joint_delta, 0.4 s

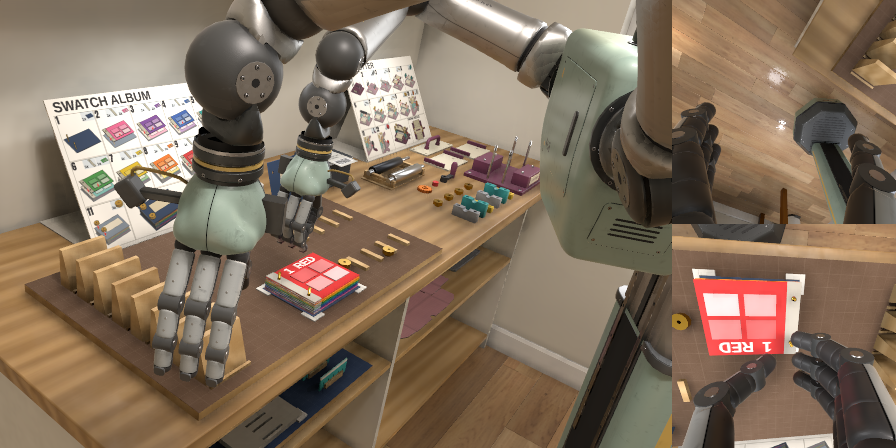R joints 109 21 -116 107 -62 9 105, 500 -53 132, 4 9 -100, 35 93 10, 15, tips 0 -17 145, 23 16 146, 0 15 146, -23 16 147. L joints -25 140 13 107 -54 36 -133, 495 405 268, 0 0 -100, 0 -100 0, 126, tips 0 76 145, 23 -74 147, 0 -74 147, -23 -74 147. Torso joints 733. Base. Camera 354 875 610, 8 -90 -43, -98 -16 14

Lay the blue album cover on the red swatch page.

R591745471592555546212503t500499500i500501500m500501500r500502500 L500500500498500501499500 T499 B500500500
